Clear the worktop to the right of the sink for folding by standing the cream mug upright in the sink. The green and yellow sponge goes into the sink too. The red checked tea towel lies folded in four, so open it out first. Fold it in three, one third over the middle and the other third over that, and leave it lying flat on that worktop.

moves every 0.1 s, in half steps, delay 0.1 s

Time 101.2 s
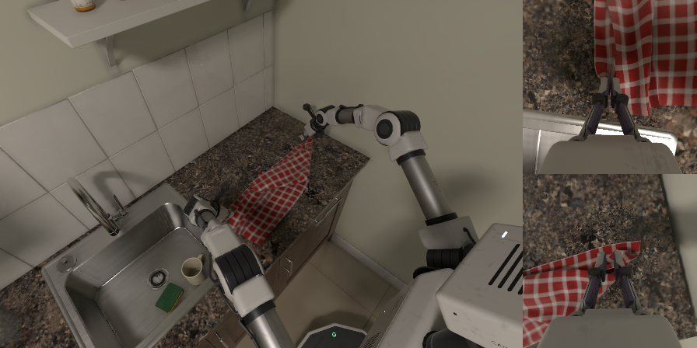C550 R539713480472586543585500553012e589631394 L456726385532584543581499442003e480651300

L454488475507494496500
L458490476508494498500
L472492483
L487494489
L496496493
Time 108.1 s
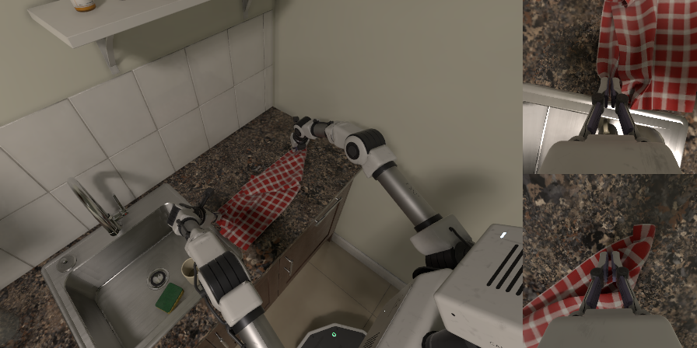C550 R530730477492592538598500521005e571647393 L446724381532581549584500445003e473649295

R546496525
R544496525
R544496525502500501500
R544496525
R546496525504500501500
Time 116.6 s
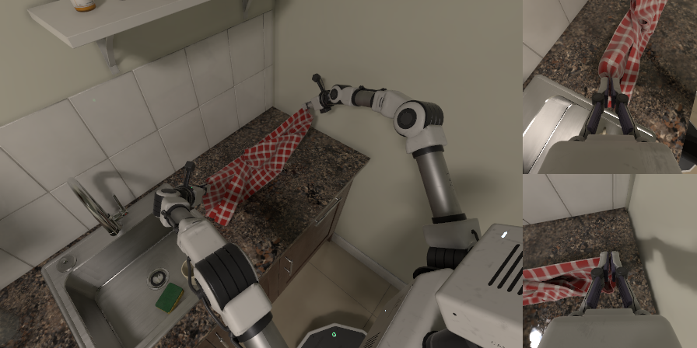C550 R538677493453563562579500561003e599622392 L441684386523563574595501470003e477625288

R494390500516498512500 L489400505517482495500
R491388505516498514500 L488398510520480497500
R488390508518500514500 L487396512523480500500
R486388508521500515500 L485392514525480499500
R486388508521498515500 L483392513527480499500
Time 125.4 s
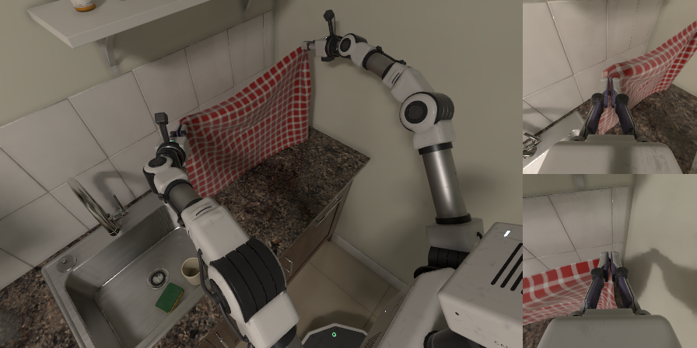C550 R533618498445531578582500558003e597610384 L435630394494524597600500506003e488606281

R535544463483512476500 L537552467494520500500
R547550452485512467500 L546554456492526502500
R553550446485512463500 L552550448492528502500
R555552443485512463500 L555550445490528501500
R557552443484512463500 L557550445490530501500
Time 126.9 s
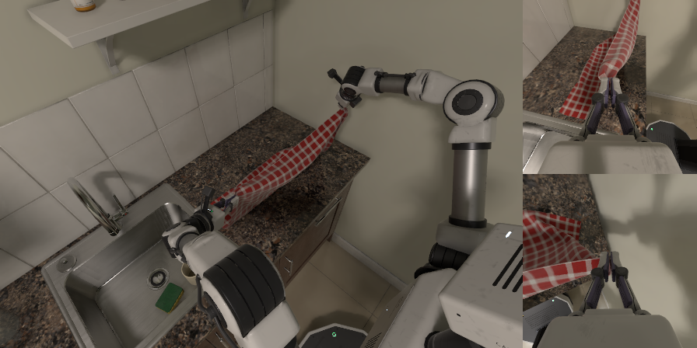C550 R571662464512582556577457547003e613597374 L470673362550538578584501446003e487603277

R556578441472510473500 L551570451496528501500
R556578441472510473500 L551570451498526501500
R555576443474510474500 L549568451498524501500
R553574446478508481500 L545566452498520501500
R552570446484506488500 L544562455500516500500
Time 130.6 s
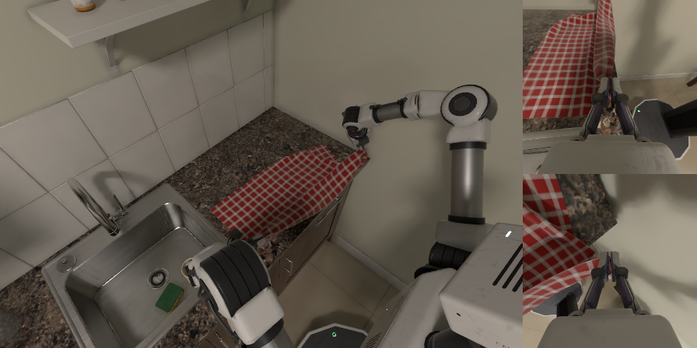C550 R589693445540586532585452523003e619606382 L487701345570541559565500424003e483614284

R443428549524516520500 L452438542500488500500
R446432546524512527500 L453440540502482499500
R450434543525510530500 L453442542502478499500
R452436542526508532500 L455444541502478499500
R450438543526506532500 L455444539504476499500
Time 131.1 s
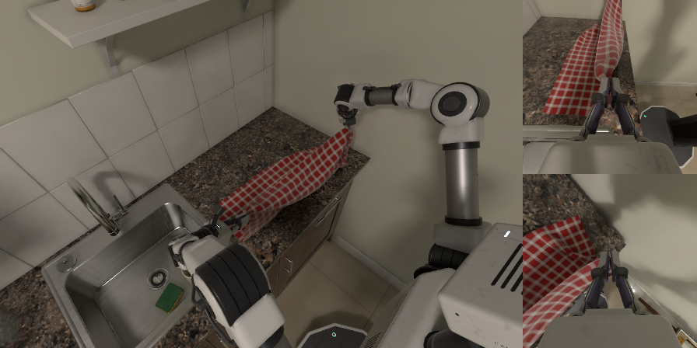C550 R575676458527585545595468504003e610601378 L475686357562541567574500433003e483609280

R448436544526506532500 L453444540504476499500
R449436541524508533500 L451446541502476499500
R449436541524508535500 L451444541502476499500
R452436542526506532500 L453444540502476499500
R452436542526506532500 L453444540504476499500
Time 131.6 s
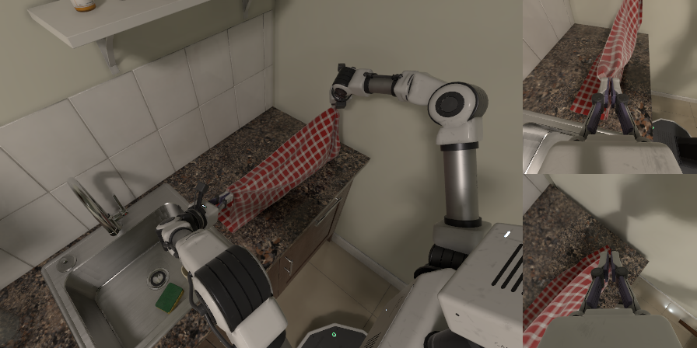C550 R562660469507579561600496493003e606599375 L463672368548539579586500448003e483607278

R452436542526506532500 L453444540504474501500
R450436543526508534500 L451446541502474499500
R450438543524506535500 L452446542502474499500
R450442543522502535500 L453450542508472500500
R452448544522498535500 L455454541512470499500
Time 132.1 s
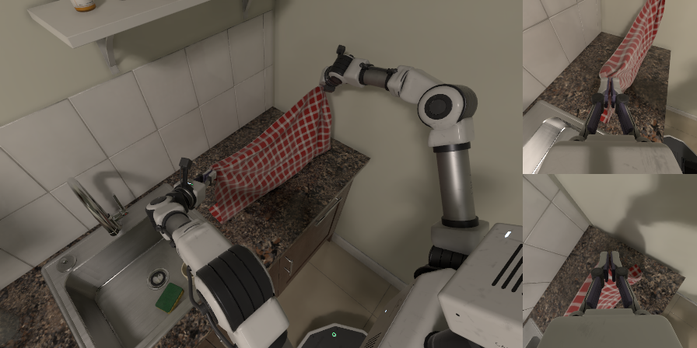C550 R549645481491565575596526489003e600599375 L451658380531538587594500467003e484606278

R454452544520496536500 L455458541514470498500
R454454544520496536500 L455458541512468499500
R452452544521496538500 L453458542514468498500
R454452544520494536500 L455460539514468498500
R462450535519494532500 L461458532512472499500
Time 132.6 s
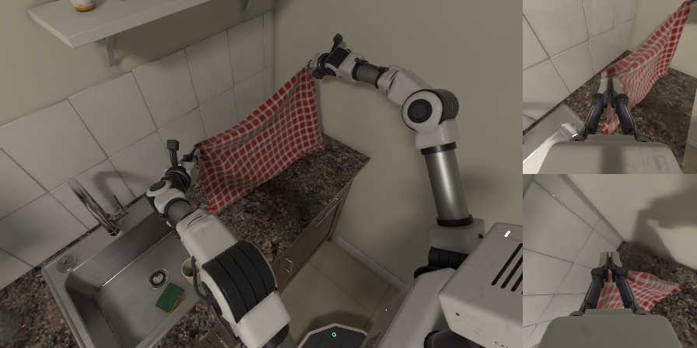C550 R536633493471546584584555498003e594604379 L439648391508528596600500492003e485609281

R470450527518496528500 L471454524511476501500
R481448516514496521500 L481450516507484502500
R490448507512496513500 L490450507504490501500
R494452502511496509500 L494452502504494499500
R498458499508498506500 L496458499
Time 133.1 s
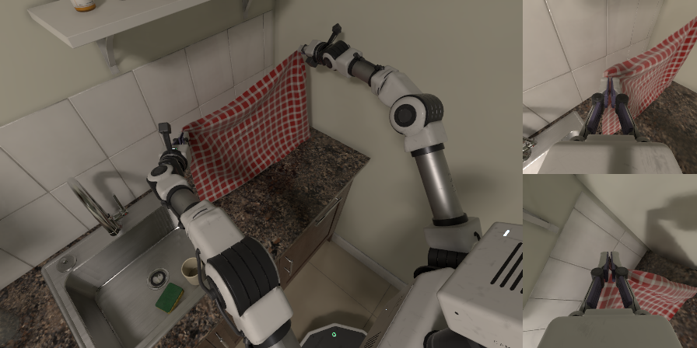C550 R530620500461529587572569509003e590610382 L433635397493522597600500507003e487610283

R499470496505498505500 L498472499502498501500
R499482496 L499484496
R501492496502500501500 L501492496502498499500
hold
hold
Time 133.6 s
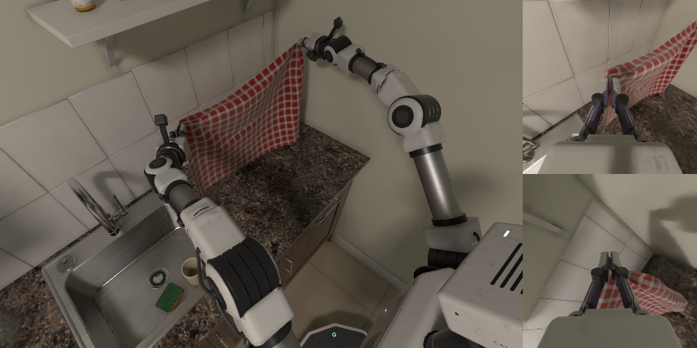C550 R530616500460526588570570511003e589611383 L432631398492520598600500508003e487609283

hold
hold
hold
R501498489
L502500491
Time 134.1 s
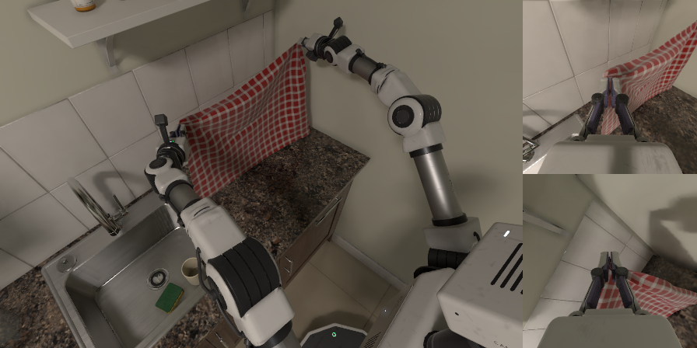C550 R530616500460526588570570512003e589611383 L432631398492520598600500508003e487609283

R501498489
L502498493
hold
hold
hold
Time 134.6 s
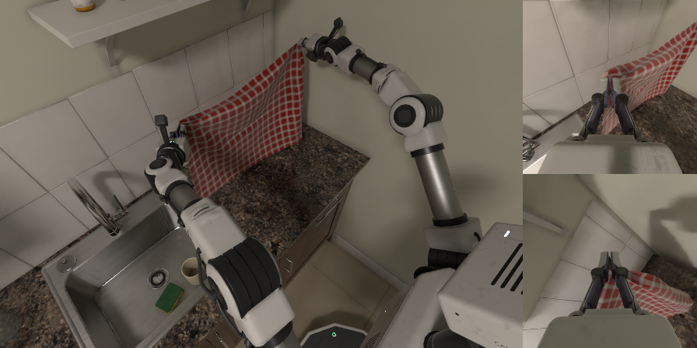C550 R530616500460526588570570512003e589610382 L433631397492520598600500508003e487609283

hold
hold
hold
hold
hold
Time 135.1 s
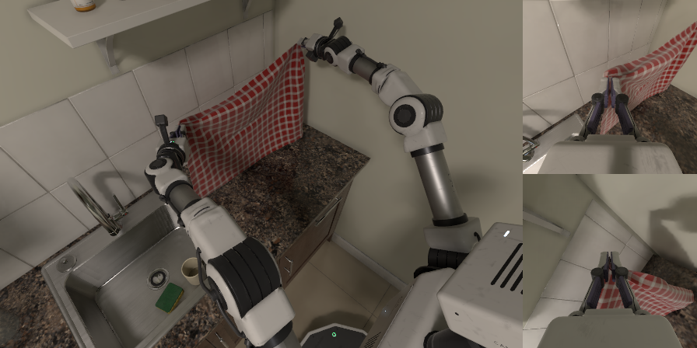C550 R530616500460526588570570512003e589610382 L433631397492520598600500508003e487609283

hold
hold
hold
hold
hold
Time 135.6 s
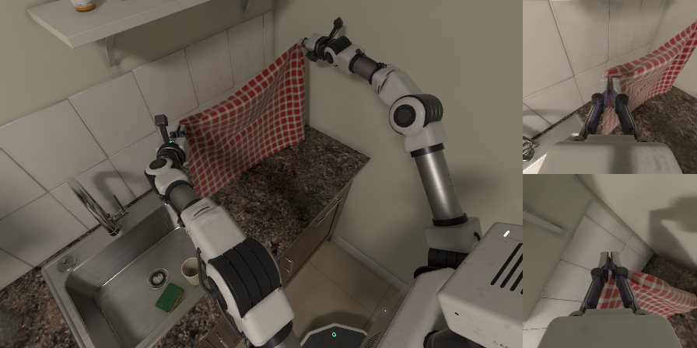C550 R530616500460526588570570512003e589610382 L433631397492521598600500508003e487609283

hold
hold
hold
hold
hold
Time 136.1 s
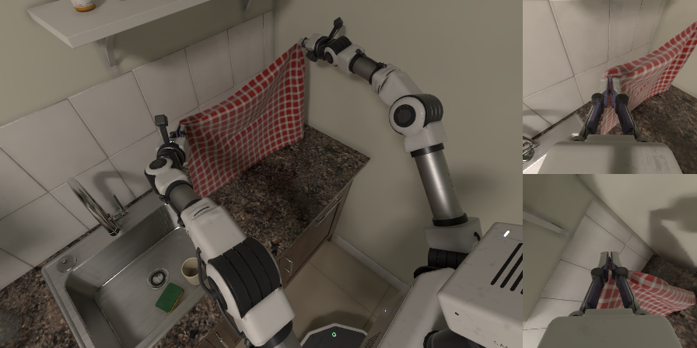C550 R530616500460526588570570512003e589610382 L433631397492521598600500508003e487609283

hold
hold
hold
hold
hold
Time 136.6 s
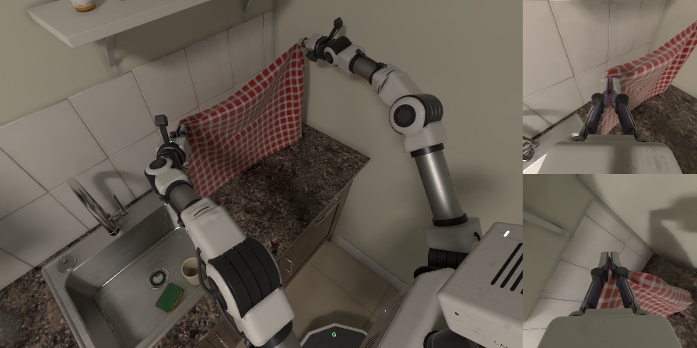C550 R530616500460526588570570512003e589610382 L433631397492521598600500508003e487609283

hold
hold
hold
hold
hold
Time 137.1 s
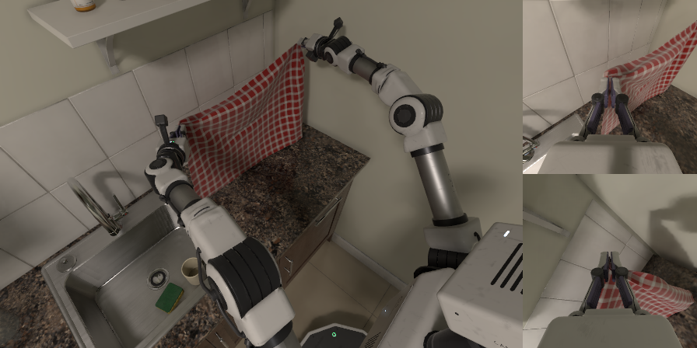C550 R530616500460526588570570512003e589610382 L433631397492521598600500508003e487609283

hold
hold
hold
hold
hold
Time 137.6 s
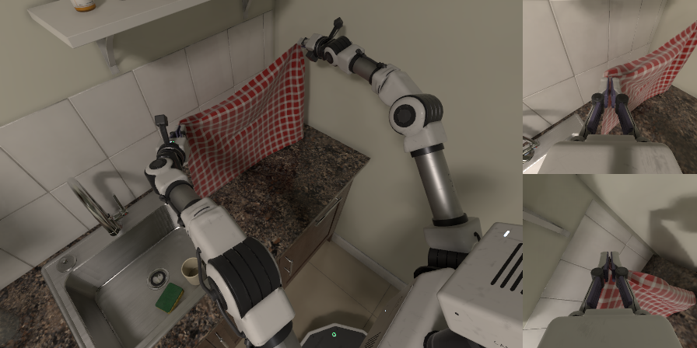C550 R530616500460526588570570512003e589610382 L433631397492521598600500508003e487609283

hold
hold
hold
R503498489499486504500 L504496491
R506498486498474509500 L505496486
R513494486499468513500 L506494484500502500500
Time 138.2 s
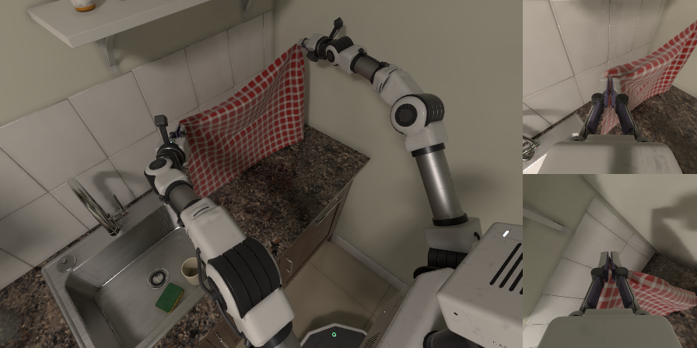C550 R530616499454526585568572515003e591610382 L433631397492520598600500508003e487608283

R513494486501466512500 L506492486
R506494486504466513500 L505494486500502500500
R503494487508468514500 L501496487500502500500
R501494489515470517500 L499496488
R504496493518474520500 L499496490500502500500
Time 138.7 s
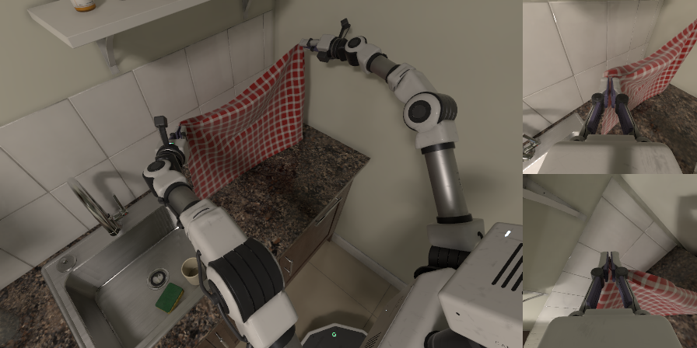C550 R531616497431517570554578534003e600611386 L433630394493521598600500507003e488606281

R504498493520476521500 L502496491
R505498495520478521500 L502496491
R502498493520478519500 L501496489
R502496493519482517500 L499496490500502500500
R502498493514486513500
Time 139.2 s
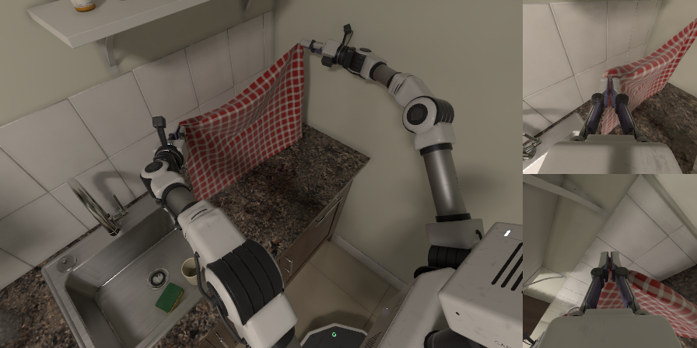C550 R532616497417495556532577555003e604618391 L433629393494521598600500506003e488606280

R502498493508492508500
hold
hold
hold
hold
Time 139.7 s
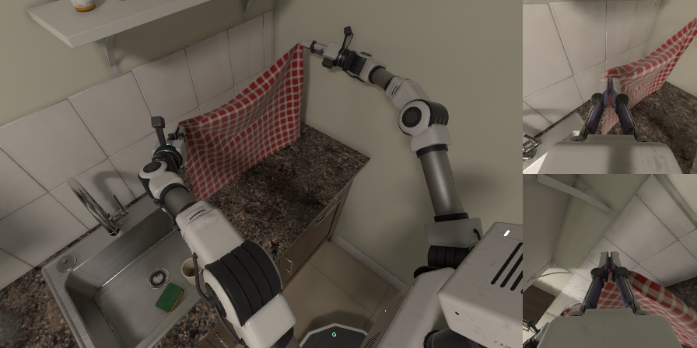C550 R532615497415488552525576560003e603622393 L433629393495521598600500505003e487606280

hold
hold
hold
hold
hold
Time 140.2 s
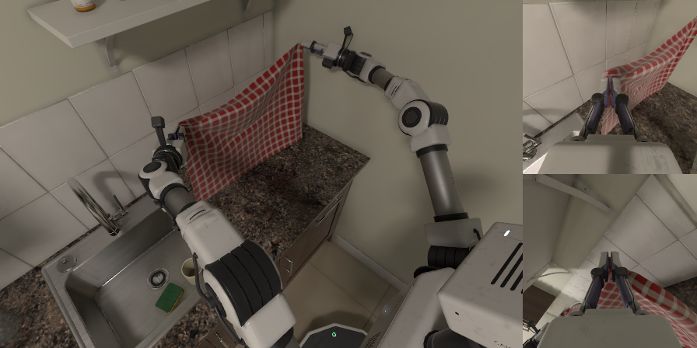C550 R532616497415488552525576560003e603622393 L433629393495521598600500505003e487606280

hold
hold
hold
hold
hold
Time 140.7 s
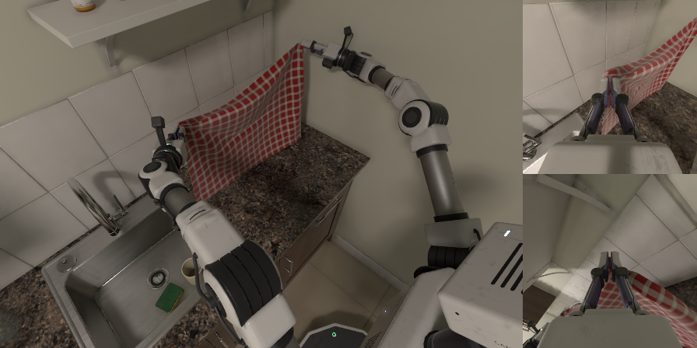C550 R532616497415488552525576560003e603622393 L433629393495521598600500505003e487606280

hold
hold
hold
hold
R540510470494502487500 L538514471498512501500
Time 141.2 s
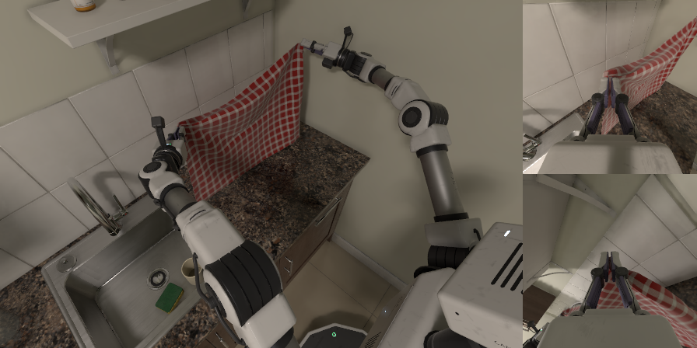C550 R532616497415488552525576560003e603622393 L433629393495521598600500505003e487606280

R576528446486504473500 L572532447494526500500
R592548427483504461500 L589550432492532500500
R582566428483504453500 L581566432488534503500
R560580440482504449500 L561582444488532503500
R544588448482506449500 L547590452488530501500
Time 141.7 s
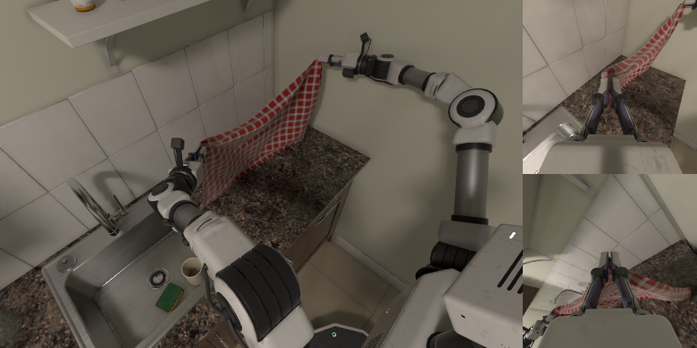C550 R549627484418516554548572550003e627611385 L450640380515527595599502484003e492599275

R541586453482506451500 L543588453488528501500
R546580450485506452500 L548584449488528501500
R554576448485506452500 L553578446488528503500
R559580442482506449500 L559578442490530503500
R561582442479506446500 L558578440492530502500
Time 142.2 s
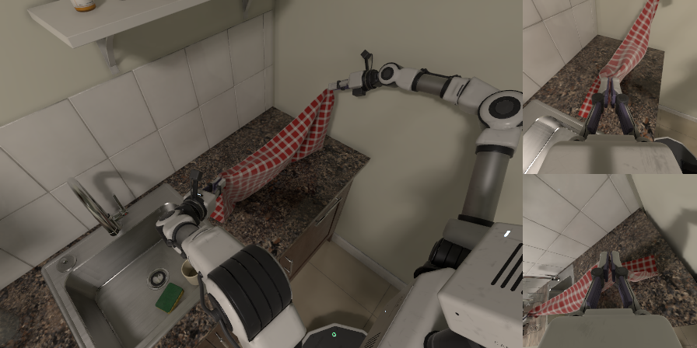C550 R560648472434553553575553539003e641610379 L461662369535536587593501462003e490599275

R558582440478506444500 L560578440494530502500
R559578442480506443500 L560574440496528501500
R558574440480506443500 L560570440498528501500
R560572440480506443500 L562568439498528501500
R560574438478506444500 L564568439496528501500
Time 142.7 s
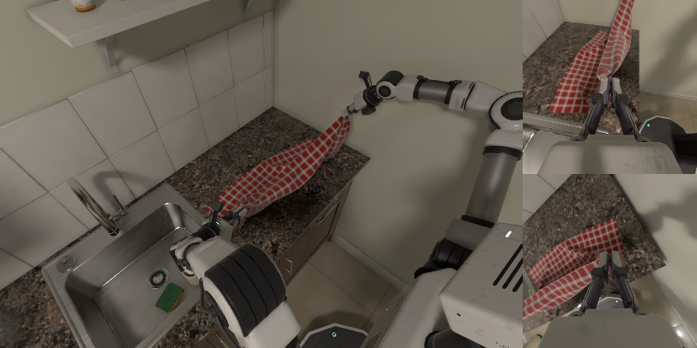C550 R575668458469584544594519530003e645609377 L476681355553539575582501442003e488602276

R558572440478504444500 L560566440496526501500
R553566446481504447500 L555562445498524501500
R545554454484504457500 L545552454498522501500
R531536469488504470500 L532534466498516501500
R517518481493502483500 L517516481
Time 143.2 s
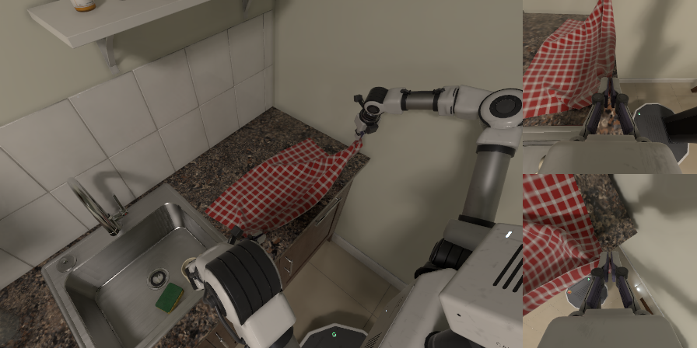C550 R588685445509595530595483526003e639608378 L490696342567541562568500427003e487607281

R509506489 L508506490500504500500
hold
hold
hold
hold
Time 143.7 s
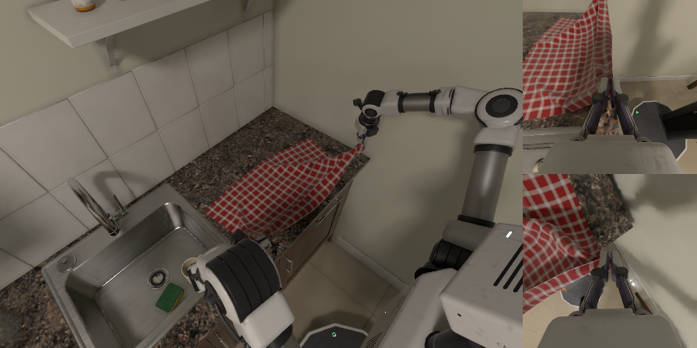C550 R589686445512595529595480526003e638608379 L491697341568541561567500426003e486608281

hold
R500496500 L499498498
hold
hold
hold
hold
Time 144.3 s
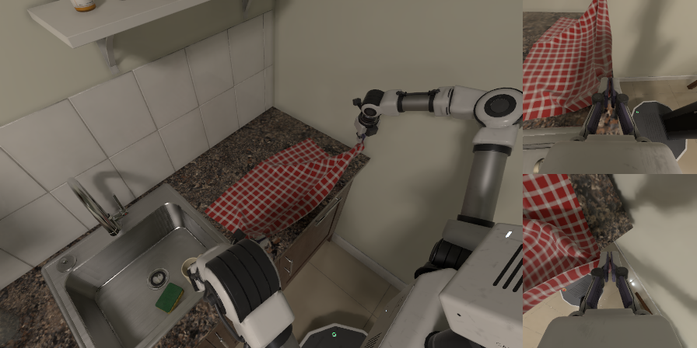C550 R589686445512595529595480526003e637607379 L491697341568541561567500426003e486608281

hold
R512498484502512493500 L513498486500502500500
R524500473505522486500 L524498475502506499500
R530500467505528482500 L531498469502508499500
R530498467503530482500 L532498466501508498500
R530498467503530482500 L532498466501506498500
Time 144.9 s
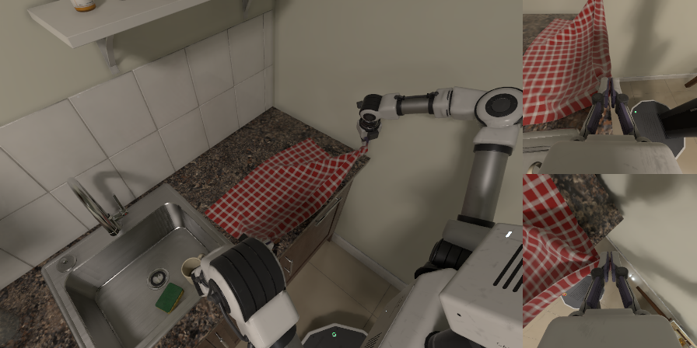C550 R593686441524593529595471511003e637606378 L496697337570540559565501424003e488607281

R530500467503528482500 L531500469503506497500
R529500469504526484500 L527500472501508498500
R524500473505524486500 L524498475501508498500
R517498479503518489500 L517498481
R508498485500510494500 L511500487
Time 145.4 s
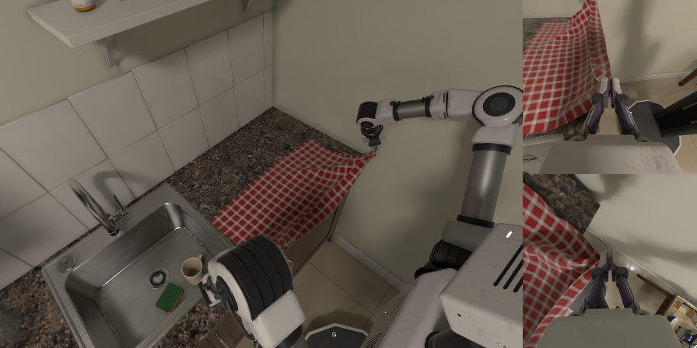C550 R600687434542587524591460489003e635605378 L503697330573538556561500420003e491605282

R504498493
R501498496499502498500
hold
R501498496
L501498496
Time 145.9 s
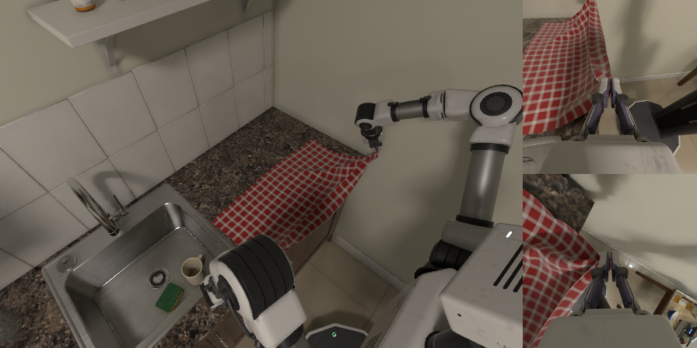C550 R601687433545586522589457486003e633605378 L503697330574538556560500420003e492605282

hold
hold
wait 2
R484520511505492503500 L488516508497496503500
R470542525508482506500 L476536519492492508500
R460554534508478506500 L470546527489490513500
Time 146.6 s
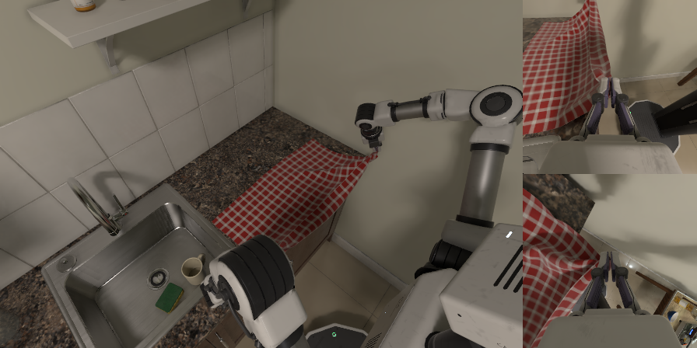C550 R600688433544587524590458487003e632605378 L503698330573539556561500421003e491606282

R460554536506476507500 L470544527489488513500
R463550533505472509500 L471538524489488513500
R465546532503468510500 L473536522489490513500
R465544532501466510500 L473534522489490513500
R465544532499466511500 L471534523489488513500
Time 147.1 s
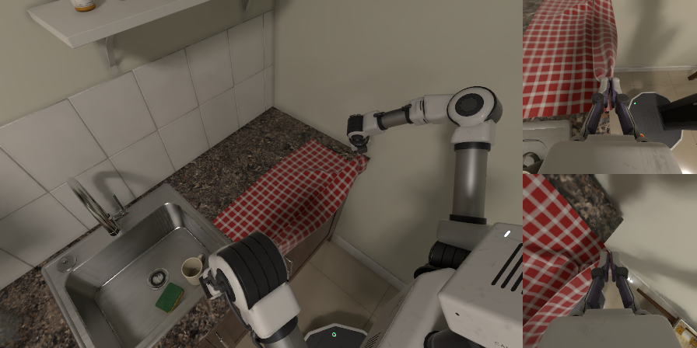C550 R590702443532588536593463505003e624609384 L495709337564551558567499426003e490611286

R465544532499466511500 L471534523489488513500
R465544532499468511500 L473534522489490513500
R468540527499470511500 L476530519489492513500
R471536524501474510500 L481528516489492511500
R475536523501474510500 L483526513489490511500
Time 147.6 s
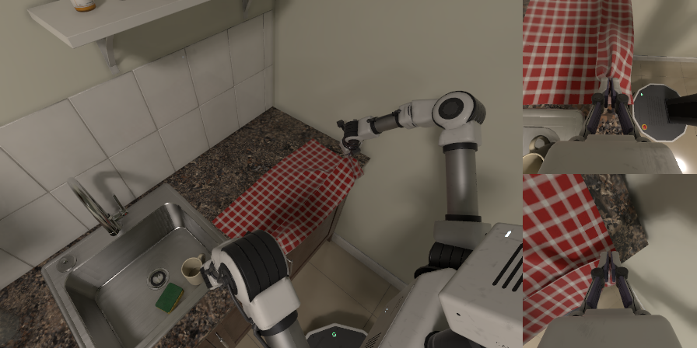C550 R581714451515590540590471531003e620615389 L488718344553563557573500432003e490615289

R478536525499474511500 L485524513489490511500
R477534523499476511500 L484522511490492509500
R481528520500480508500 L488518510492494508500
R485518513500486506500 L493512504495496505500
R491508505501490504500
